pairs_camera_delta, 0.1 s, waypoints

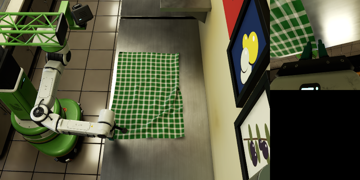R -129 260 1509, 5 54 84, -15 83 -53, 24. Camera 2339, -5 -54 -84

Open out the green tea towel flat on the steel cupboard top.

position x=-1 y=-25 z=-20 rotation rx=+0.9 ry=+8.6 rz=+13.7 grip=+14
